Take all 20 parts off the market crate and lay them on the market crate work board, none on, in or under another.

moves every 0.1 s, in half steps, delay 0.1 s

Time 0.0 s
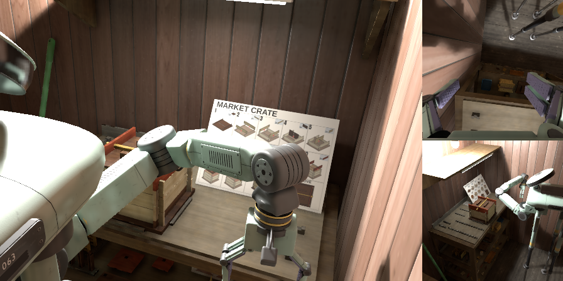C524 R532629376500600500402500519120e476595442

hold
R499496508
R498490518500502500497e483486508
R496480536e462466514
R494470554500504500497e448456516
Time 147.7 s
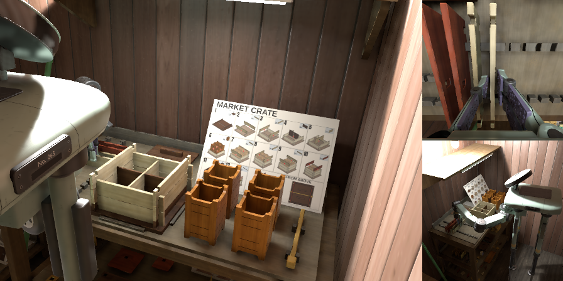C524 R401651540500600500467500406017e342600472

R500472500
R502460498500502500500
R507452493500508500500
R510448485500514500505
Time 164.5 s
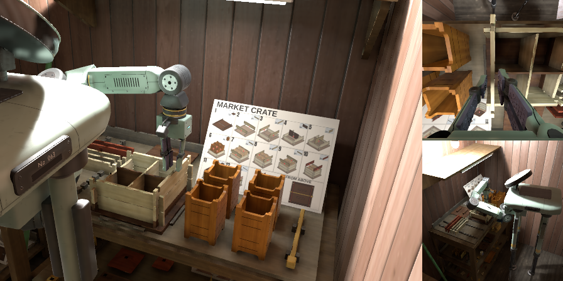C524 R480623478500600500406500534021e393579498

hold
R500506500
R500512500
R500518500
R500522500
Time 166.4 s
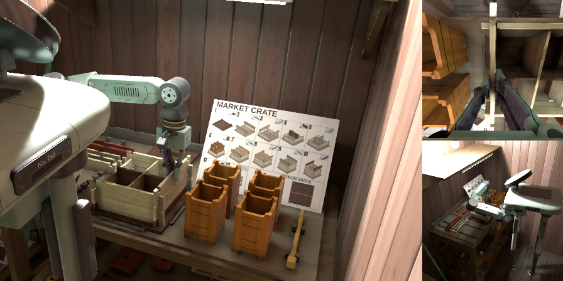C524 R480631478500600500406500533009e392583499

hold
hold
hold
hold
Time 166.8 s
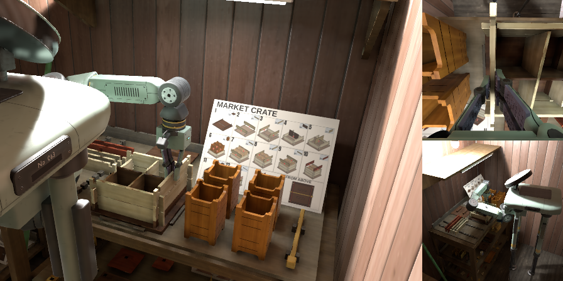C524 R480631478500600500406500533008e392583499

R500498500
R500494500
R500488500
R500484500
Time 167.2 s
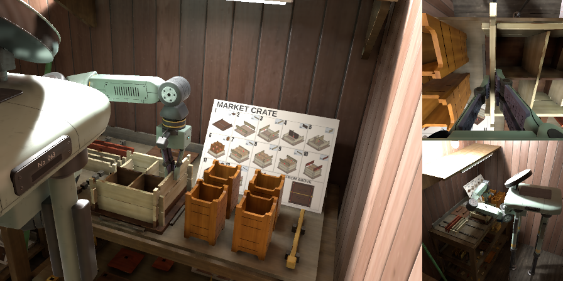C524 R480630478500600500406500533008e392583499

R500482500
R500482500
R500482500
R500484500
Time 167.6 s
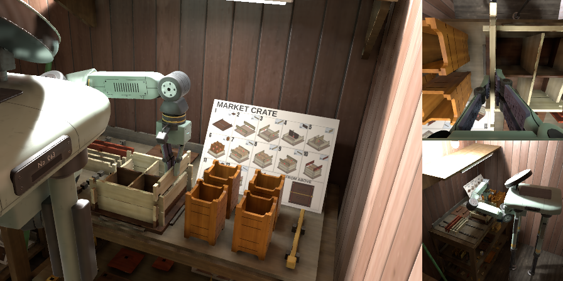C524 R480627478500600500406500533008e392581499

R500488500
R500490500
hold
hold
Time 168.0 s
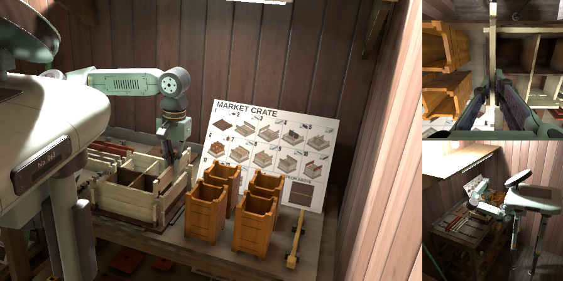C524 R480624478500600500406500533008e393580498

hold
R500496500
R498490500
R489484505500496500500
R478482512500492500500e475490487
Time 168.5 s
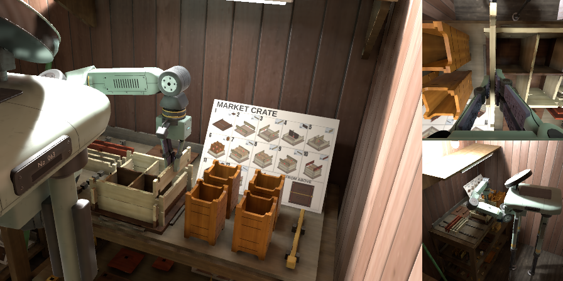C524 R480623478500600500406500533008e392580498

R457482521500486500500
R440484529500478500500
R425490537500472500500
R414492544500468502500
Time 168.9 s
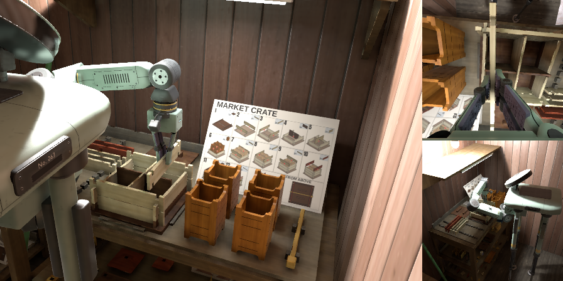C524 R472620482501600500403501524008e384579495

R410496544500466502500
R414498544500466502500
R418498545500466502500e429510455
R422498545500466502500
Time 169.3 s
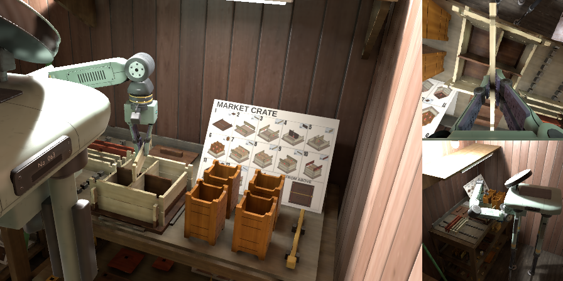C524 R453619491500600500400500500008e366583488

R424498543502464502500
R422500543502464500500
R424502543500464500500
R429502542500464500500
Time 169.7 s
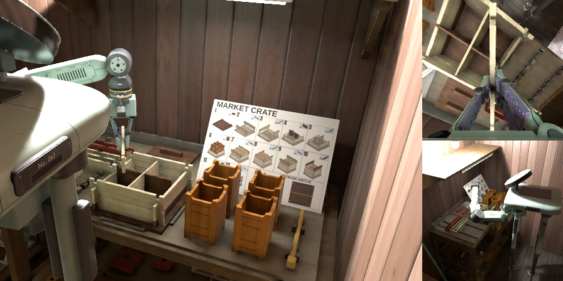C524 R437619501500600500403500474008e354586478

R426502544500464502500
R429502542500466502500e466500460
R431502540502464502500e472498462
R437502537502464500500e476500467
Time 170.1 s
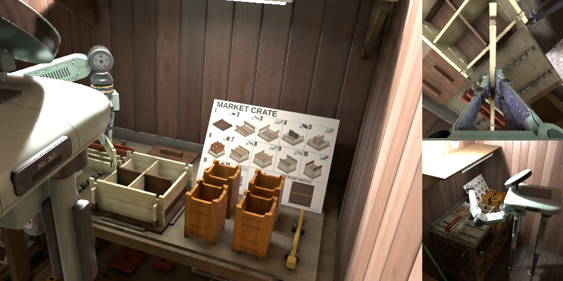C524 R422619510500600499413500451008e346588470

R443504536500464500500
R452506533500466500500
R459510527502466502500
R461510526502464502500
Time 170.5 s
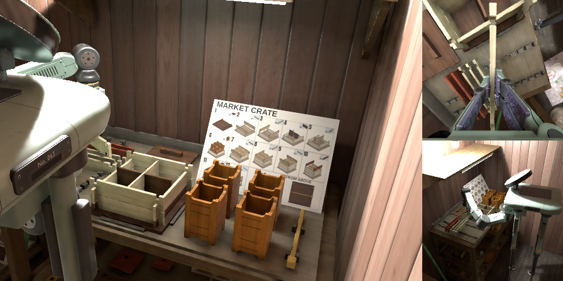C524 R408621518500600500431500428008e341589464

R463512526500464500500
R465518524500466500500
R469532523500470500500
R471546521502470500500
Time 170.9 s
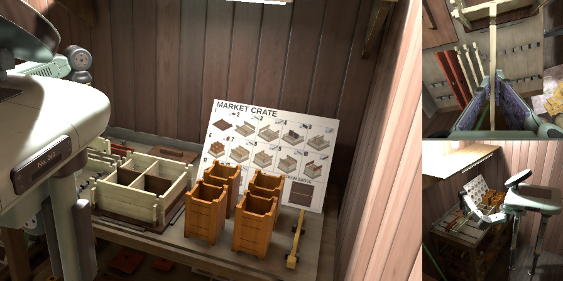C524 R401623522500600500449500414008e340589462

R478560516502476500500
R484570512500482500500
R491568507500490500500
R496558504
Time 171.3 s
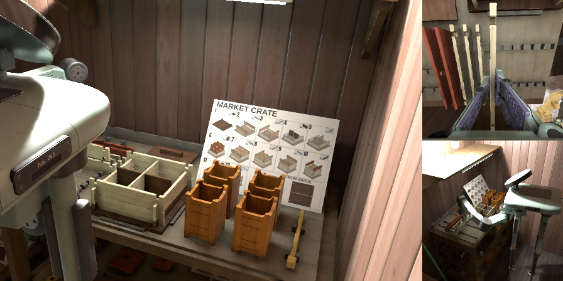C524 R397635526500600500464500407008e337593460

R498542500
R500530500
R500520500
R500512500
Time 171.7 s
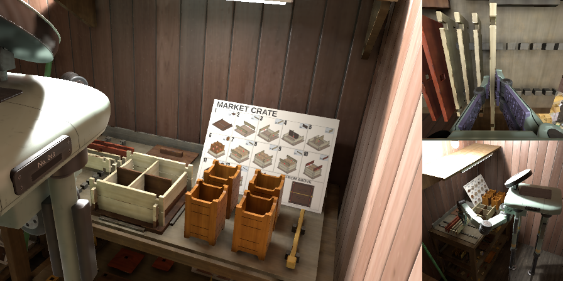C524 R396645526500600500466500406008e335598460

R500504500
hold
hold
R500502500
R500502500500498500500
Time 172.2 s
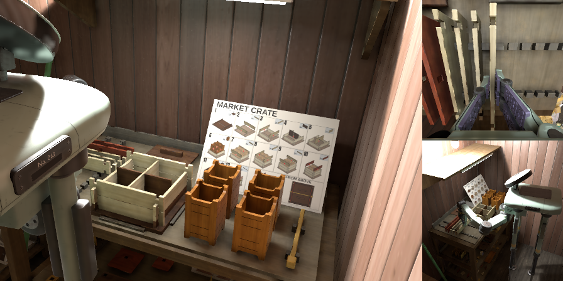C524 R396647526500600500466500406008e335599460

R500504500
R500506500
R500510500
R500512500
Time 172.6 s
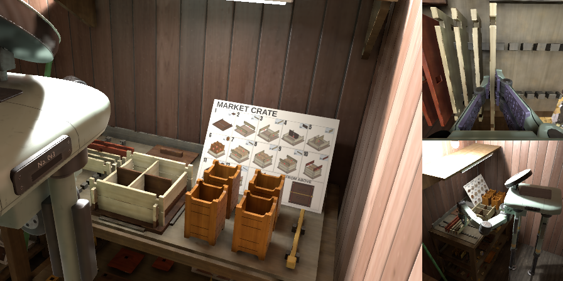C524 R396648526500600500467500406008e335599460

R500510500
R500510500
R500510500
R500510500
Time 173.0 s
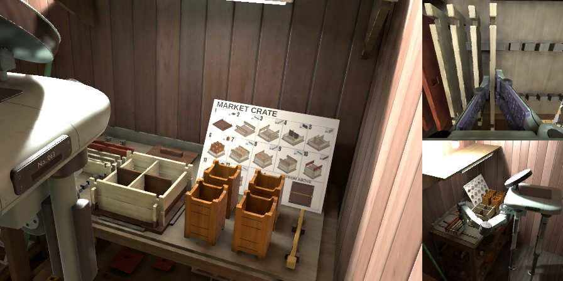C524 R396650526500600500467500406008e335600460

R500510500
R500508500
hold
hold
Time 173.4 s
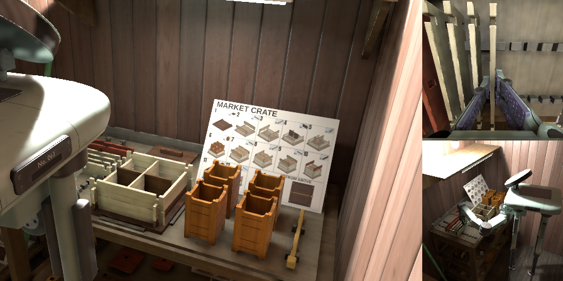C524 R396652526500600500467500406008e335601460

hold
R500500500500500500514
R500500500500500500509
hold
hold
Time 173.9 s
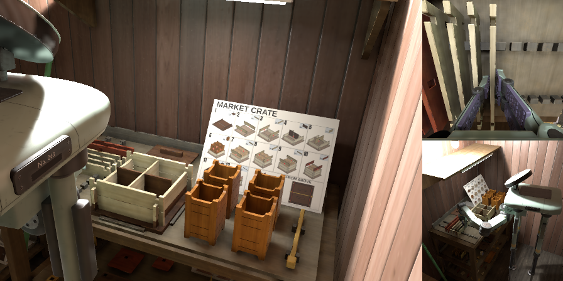C524 R396652526500600500467500406016e335601460

hold
hold
R500494500
R500486500
R502472500
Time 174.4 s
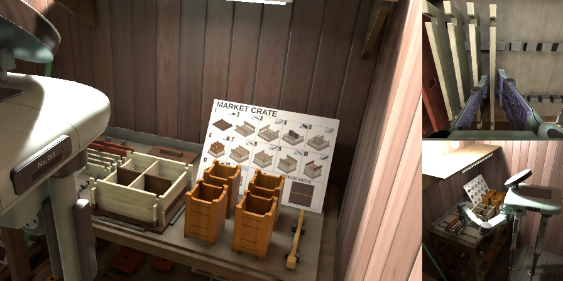C524 R396651526500600500467500406017e335601460

R506462499500500500504
R516450498
R529444493
R547440491
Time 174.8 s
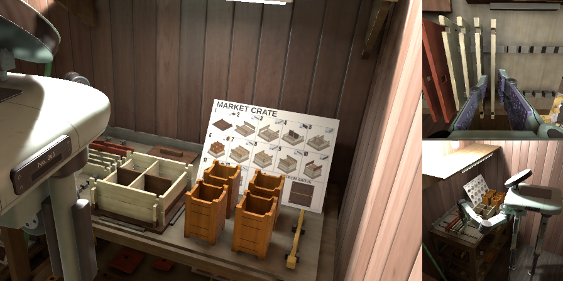C524 R398643526500600500467500406021e336597461

R564440487
R576442485
R582446484
R587458482e546456534
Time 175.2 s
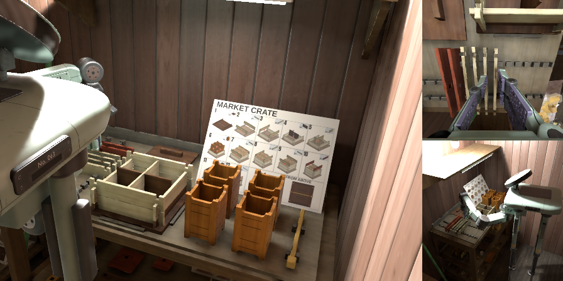C524 R412630523500600500467500406021e342589466

R593468479
R596484475
R596492475e552492552
R596498475e557508561
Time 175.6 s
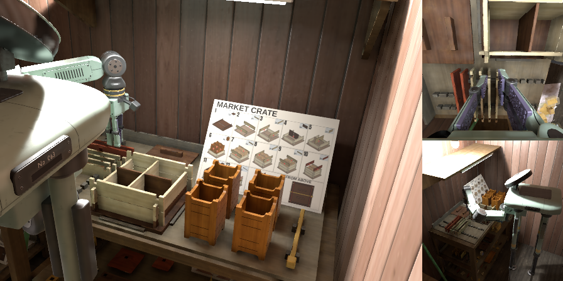C524 R431625519500600500467500406021e353581474

R598498473
R598498473
R596498473e572506553
R596500471e576514555
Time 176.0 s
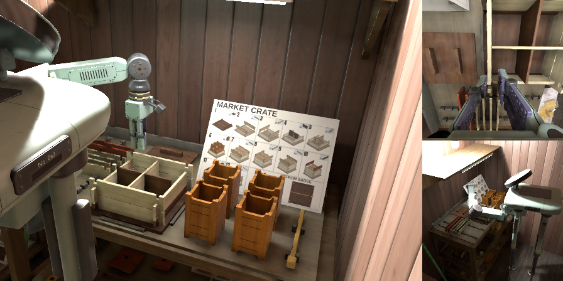C524 R452624513499600500467500406021e365580485

R594502473
R583504476
R569508480e559506527
R546516489e541524527
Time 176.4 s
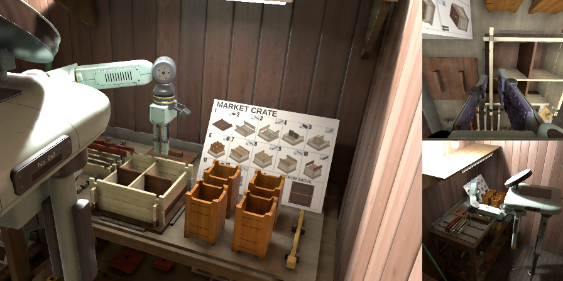C524 R470624508499600500467500406021e381580494

R525522495e521530523
R510518497
R502512498
R500508500
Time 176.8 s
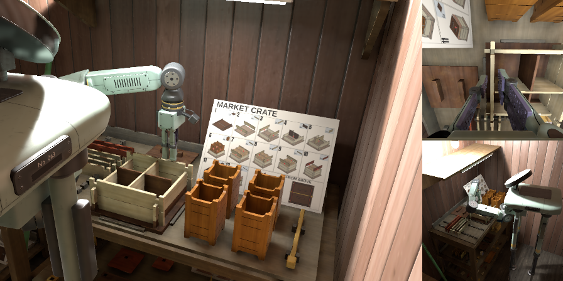C524 R475628507500600500467500406021e387584499

hold
hold
hold
R500504500
R500510500
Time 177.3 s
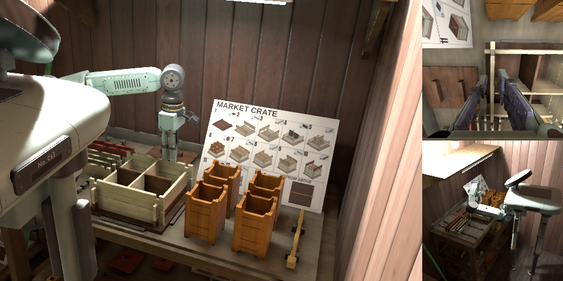C524 R475629507500600500467500406021e387585499

R500518500
R500524502
R500526502
R500524500
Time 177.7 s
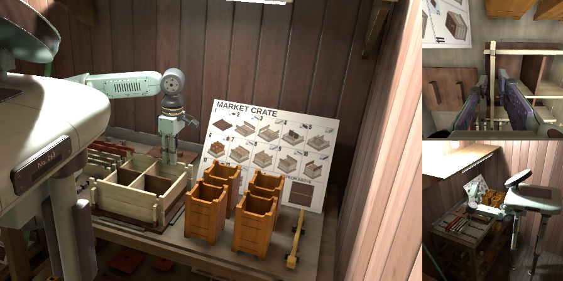C524 R475633507500600500467500406021e386586499

R500518500
R500514500
hold
hold
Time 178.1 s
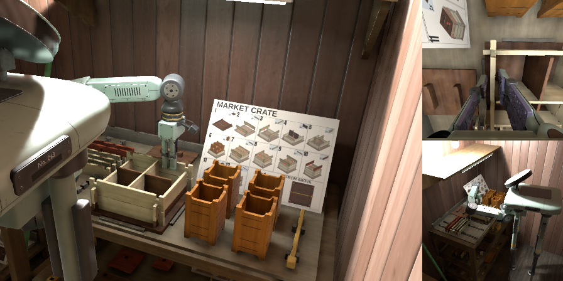C524 R475637507500600500467500406021e386588500

R500500500
hold
R500500500500502500478
hold
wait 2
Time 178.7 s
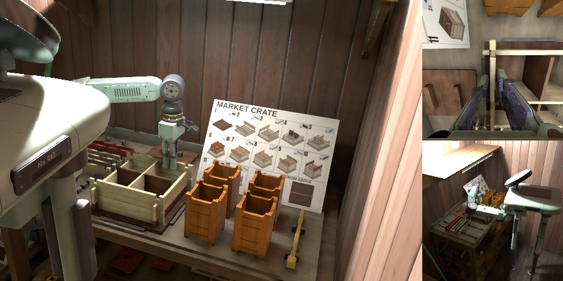C524 R475637507500600500466500406013e386588500

hold
hold
hold
hold
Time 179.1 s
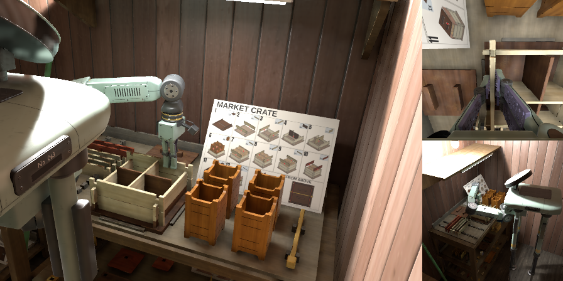C524 R475637507500600500466500406008e386588500

hold
hold
R500498500
R500494500
R500488500
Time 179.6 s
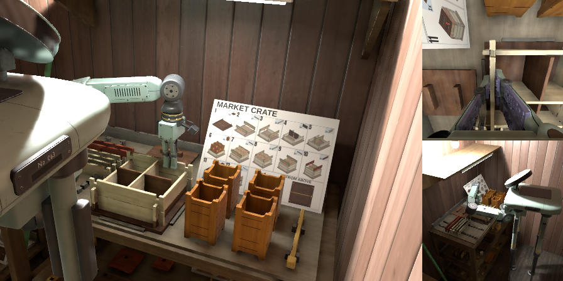C524 R475637507500600500466500406008e386588500

R500484500
R500482500
R500480502
R500482502
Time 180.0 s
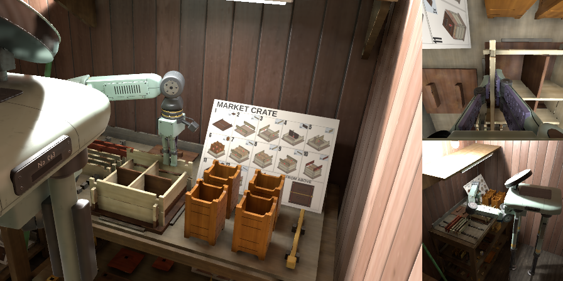C524 R475634507500600500466500406008e386587500

R500484500
R500486498
R500490500
R500494500
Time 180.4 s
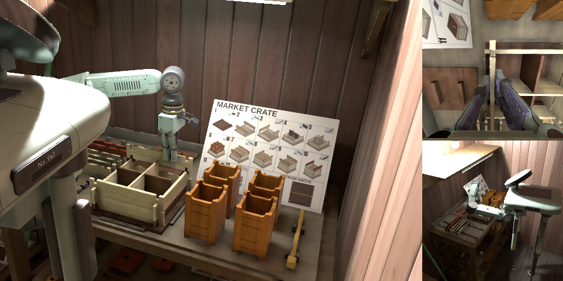C524 R475630507500600500466500406008e387585499

hold
hold
hold
R500496500
R500490502
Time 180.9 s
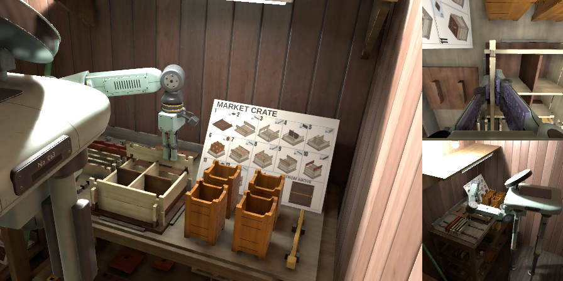C524 R475629507500600500466500406008e387585499

R500482504
R493476507
R479474510
R458478513
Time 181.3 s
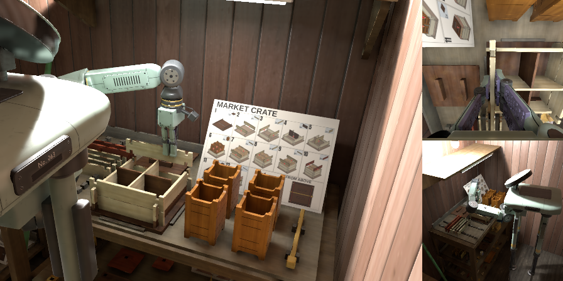C524 R474626508500600500466500406008e387584498

R434484516
R415490518
R403496517498500502500
R395498516
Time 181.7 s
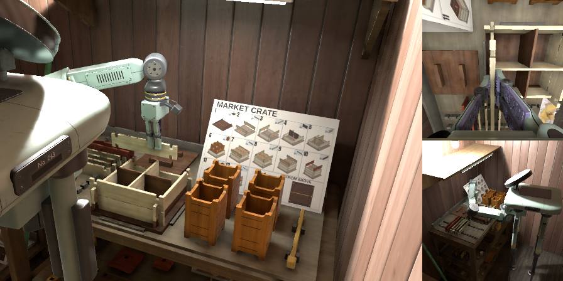C524 R460623512501600500466501406008e376585494

R395498516
R397500518e426508447
R400502514e427494437
R396504510e429504437
